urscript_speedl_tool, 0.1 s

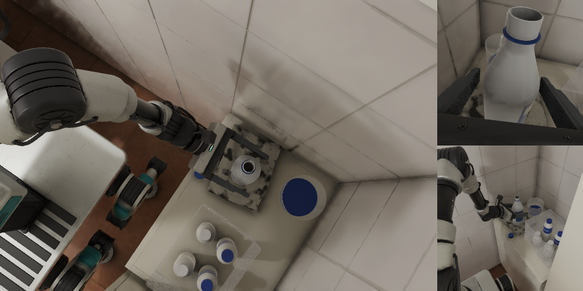R 99 982 47, 79 46 -42, -47 0 -88, 100. Camera 1094, 1 99 12, 100 -1 0

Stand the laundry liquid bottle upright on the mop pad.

speedl(in_tool([0.000, 0.000, 0.000, 0.00, 0.00, 0.00]), a=5)
rq_move(56)
